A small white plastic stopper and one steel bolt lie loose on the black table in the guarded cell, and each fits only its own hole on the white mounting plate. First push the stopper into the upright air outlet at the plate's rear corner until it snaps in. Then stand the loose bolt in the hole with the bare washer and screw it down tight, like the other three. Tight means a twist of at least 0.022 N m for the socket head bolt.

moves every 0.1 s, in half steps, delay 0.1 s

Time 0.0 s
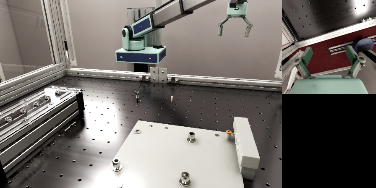C523 R601529482491599489415499553096e593481508

hold
R484502501498514498500
R462506504493536493497
R432510508488564488500
R409514514483586485494
R395516514482600481500
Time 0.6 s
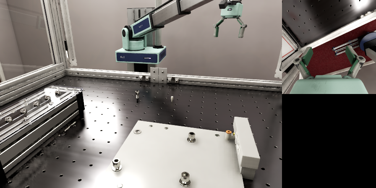C523 R592531483493599485435506576090e583482512

R389516515482606479500
R387516515481608475500
R387516515483608474496
R387518515483606472500
R387518513485606470500
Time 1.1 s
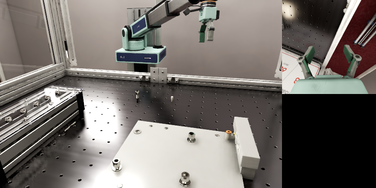C523 R568534486496597478509523597086e560487520

R387518513484606468500
R387516515486606466496
R387516515486606466500
R387516515488606464500
R387516515487604462500
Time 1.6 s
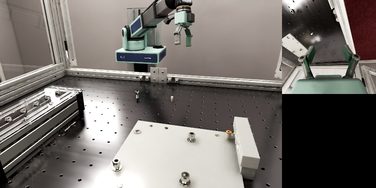C523 R544538489499595469578520559082e537492529

R387516513489604459496
R387516515489602457500
R387518513491602457500
R387518515490602455500
R387516515492602453496
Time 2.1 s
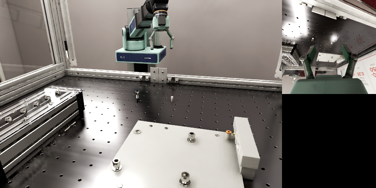C523 R518542492503592461597489481075e514497537

R387516515491602451500
R387516513493600450500
R387518513493598448500
R387516515495598446495
R385516516494598444500
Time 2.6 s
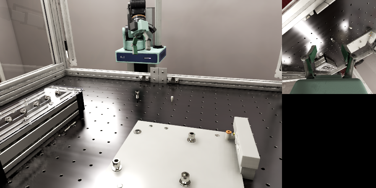C523 R496545495506589454557460429069e493502544

R387516515494596444500
R387516515496596442500
R387516515496594440496
R387516515497594438500
R387518515497592438500
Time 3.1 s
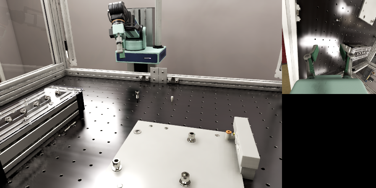C523 R470549498509584446471450418065e471507552

R387518515499590435500
R387516513499590435496
R387516513501588433500
R387516513501588433500
R399514513501578437500
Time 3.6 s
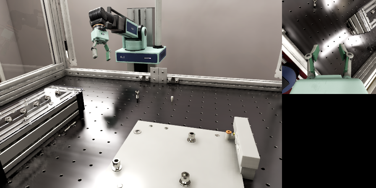C523 R449552500511579440415477453061e450513557

R417510512501564449500
R444508508500542465500
R472506505501522482500
R490502502
hold
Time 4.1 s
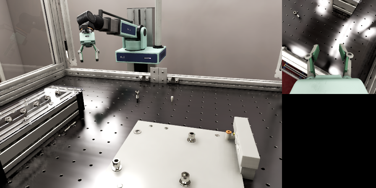C523 R437553502513577437402500481061e440515560

hold
hold
B500501500
B500506500
B500514500
B500524500
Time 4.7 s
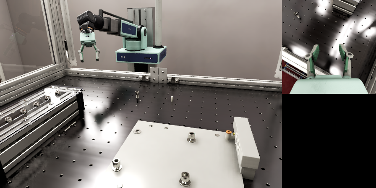C523 R440553501513577437402500481061e443515559

B500534500
B500543500
B500550500
B500556500
B500562500
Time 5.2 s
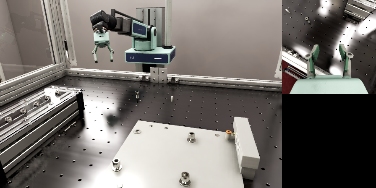C523 R462553494513577437402500481061e465515552

B500566500
B500569500
B500570500
B500569500
B500567501
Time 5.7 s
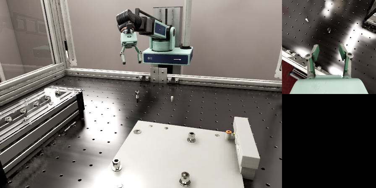C523 R497553483512577437402500481061e500515541

B500565501
B500561500
B500555500
B500548500
B500540500
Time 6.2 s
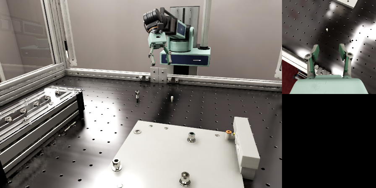C523 R528553473512577437402500481061e530515531

B500532500
B500523500
B500513500
hold
hold
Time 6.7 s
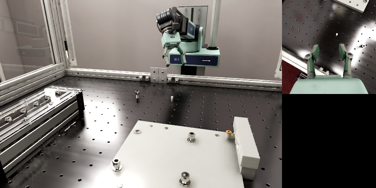C523 R538553470512577437402500481061e541515528

hold
hold
hold
R493512485500500500495
R489524469500500500488
R479542449
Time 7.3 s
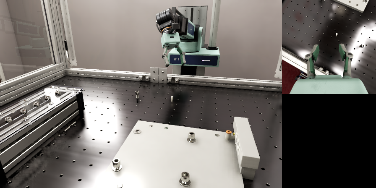C523 R537555468513577437402500481061e539516526

R475552435500500500482
R471558428
R472556430500500500497
R478546443
R483534458
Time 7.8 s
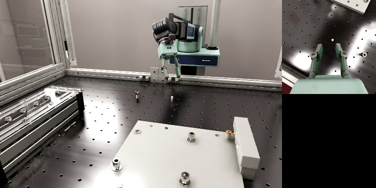C523 R532565455513577437402500480040e534525512

R490520475
hold
hold
hold
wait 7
R501514494498500500493
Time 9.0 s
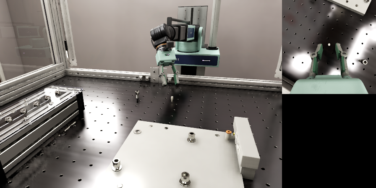C523 R530568451513577437402500480040e533527509

R504526487498500500484
R505538481
R505540481
R504538485
R502536489
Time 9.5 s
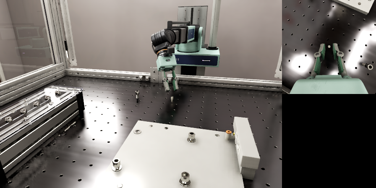C523 R531575448513576437402500480024e533533507

R501532492
R501528494
hold
R500510498
hold
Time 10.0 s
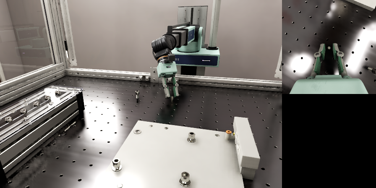C523 R531580447513576437402500480024e534538506

hold
R500500500
hold
hold
R500500500500500500476
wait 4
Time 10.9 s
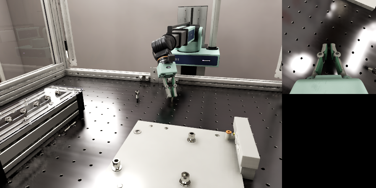C523 R531580446512576437402500480008e534538506

hold
R500490500
R502474498
R507462481500492500500
R516464451500478502500
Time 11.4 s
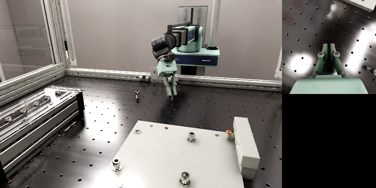C523 R531577446513576437402500480008e534535505

R526472418500464502500
R535478395500452502500
R539482384500446500500
R540482379500444498500
R540482379500444498500
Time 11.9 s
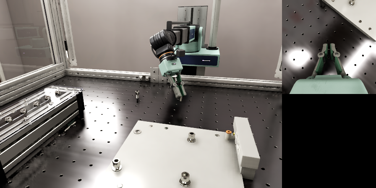C523 R538572425532577444414499450008e529530480

R538482382502442498500
R538484382502442498500
R540484381502442498500
R540484381502444498500
R538482382502444498500
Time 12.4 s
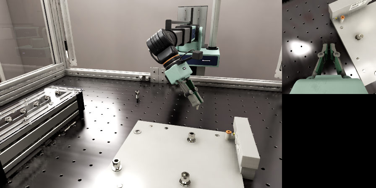C523 R547569400552577463442501419008e525527445

R536484390500448500500
R530488403498456500500
R525492423498468500500
R518498440498480500500
R516504453
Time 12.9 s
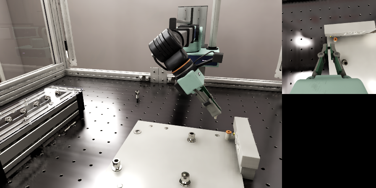C523 R553567380561577480469500405008e525525417

R514510461
R509510470
hold
hold
R500500498
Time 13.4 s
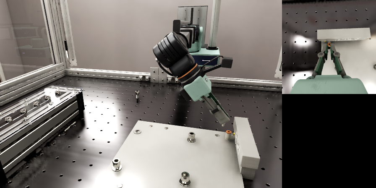C523 R555568375561577480469500405008e527526411

hold
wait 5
R513506496
R523512494
R527518493
R519518495
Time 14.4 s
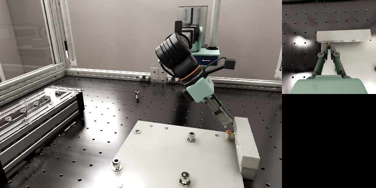C523 R558570374561577480469500405008e529527410

R510514496
hold
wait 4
R500502500
R500504500
R500508500
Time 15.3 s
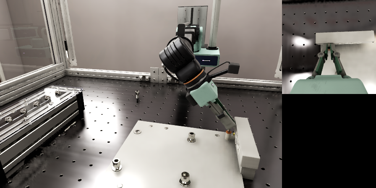C523 R559571374561577480469500405008e530529410

R500508500
R500508500
hold
hold
hold
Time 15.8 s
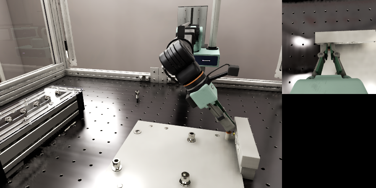C523 R559573374561577480469500405008e530530410

R500504500
R500506500
R500510500
R500512500
R500514500
R500516500
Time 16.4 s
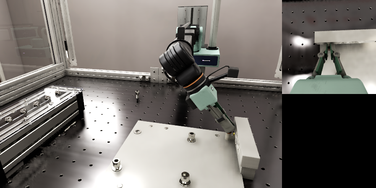C523 R559574374561576480469499405008e530532410

R500520500
R500522500
hold
hold
R502514500
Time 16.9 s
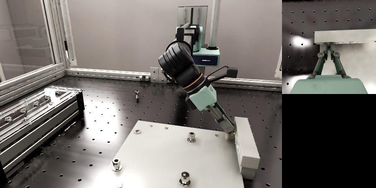C523 R559574374562576479469499405008e530532410

R502506500
R502500500
R500496500
R500494500
hold
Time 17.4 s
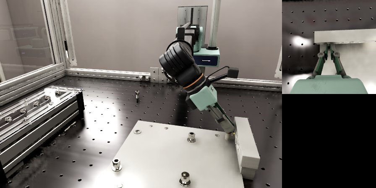C523 R559574374561577480469500405008e530531410

hold
R500496502500500498514
R498496502500500498515
R491480506
R479468510498498502500
R462458529490482510500
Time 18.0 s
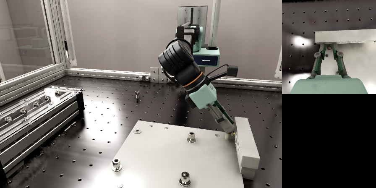C523 R558571375561577480469500405023e529529410

R448464552479464522504
R436480576469444532500
R429492593462428539500
R425496604460418541500
R423500607463412543504
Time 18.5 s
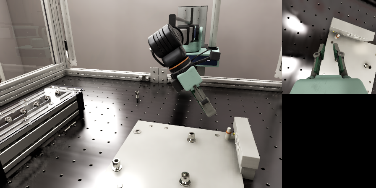C523 R545566390551585485511476403027e523521422

R423500607466410540500
R423500607468408540500
R423500607472404539500
R423500607476402537503
R421500607482402536500
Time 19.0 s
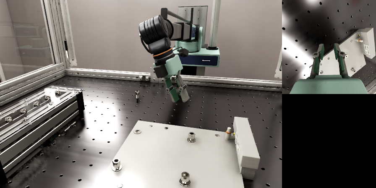C523 R527566414531595492579470446034e518516440

R423500607485400533500
R423500607489400532500
R421500607491398532504
R423498607497398529500
R423498607501398528500
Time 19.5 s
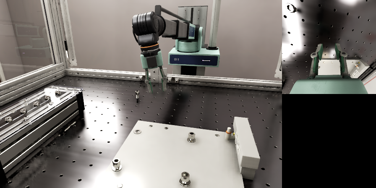C523 R510566437511599501598489516038e514514458

R423498607504398526500
R425500604508400523500
R438508586509416519500
R454518563509438515497
R474532535506464509500
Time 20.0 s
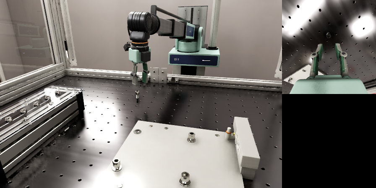C523 R497568455494600507572500569036e511514473

R489538516
R497530507502494502500
hold
R500506500
hold
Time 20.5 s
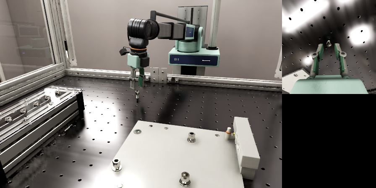C523 R496573456492599508569500573035e511519475

hold
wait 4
R500514500500500500497
R500528500498500500495
R500536500
R500534500
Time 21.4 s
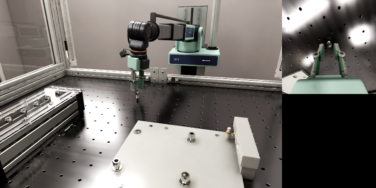C523 R496577456492599507569500573030e511522475

R500524500
hold
hold
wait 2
R500500500500500498484
hold
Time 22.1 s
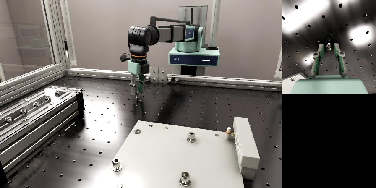C523 R496579456492599507569500573030e511525475

hold
hold
hold
hold
R500488500500500500496
R500468500
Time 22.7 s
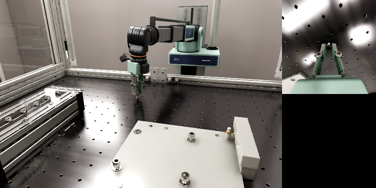C523 R496579456493600507569500573017e510525475

R500456488500490500500
R500456467500474498500
R502466439500452498500
R501480413499432496500
R500492396499418496500
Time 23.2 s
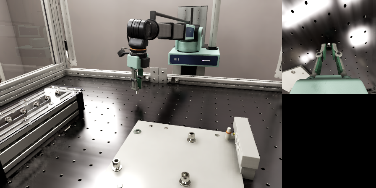C523 R496571448493600505551499586017e510518468

R501498388497410496500
R501500386497408496500
R501498386498408498500
R501498386498408498500
R501498386496408501500
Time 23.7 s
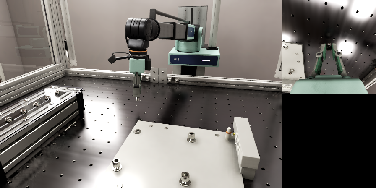C523 R496571427494600500494499600017e509517448

R501498388496410501500
R501498388496410503500
R501498388496410503500
R501500390497412505500
R501502402496424503500
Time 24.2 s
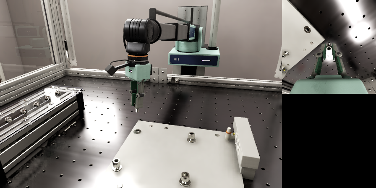C523 R496571401495600494429501571017e508517428

R500506419496446503500
R499510437498470502500
R499512449
R500512464
R501508480
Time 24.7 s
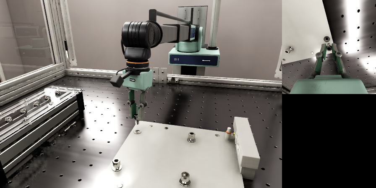C523 R497572388495600492414500551017e508518415

R501504492
hold
hold
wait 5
R500504500
R500510500
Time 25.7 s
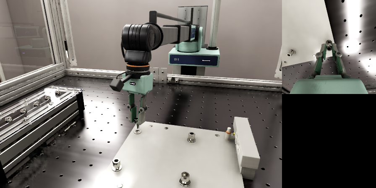C523 R497573386495600492414500552017e508519414

R500514500
R500512500
R500508500
hold
hold
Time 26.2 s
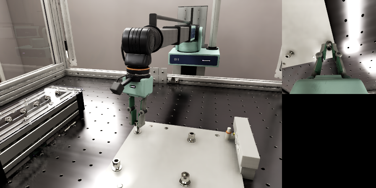C523 R497575386495600492414500552017e508521414

hold
R500502500
R500506500
R500508500
R500510500
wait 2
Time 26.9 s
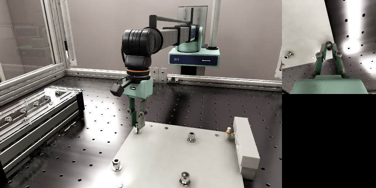C523 R497577386495600491414500552017e508522414

R500504500497548494500
R500504500494598491500
R500504500492638487500
R500502500492650487500
R502502500493654485500
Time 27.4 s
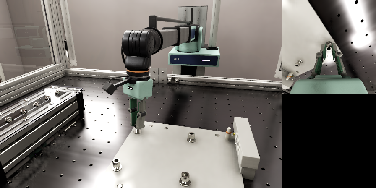C523 R497577386495599491453506588017e508522415

R502502500493656485500
R502502500491654485500
R502502500492654487500
R500502500492654487500
R500502498492654487500
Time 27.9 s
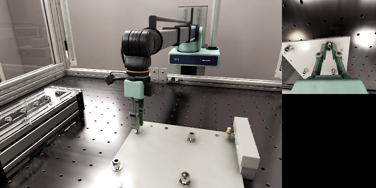C523 R497577386495600491559510580017e508522414

R500502498491654485500
R502502498491654485500
R502502498491656485500
R500502498491656485500
R500502498491654485500
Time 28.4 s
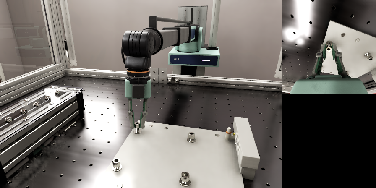C523 R497577386495599491595502470017e508522415

R500500498491654485500
R500500498492654487500
R500500498492654487500
R500500498491654485500
R500500498491654485500
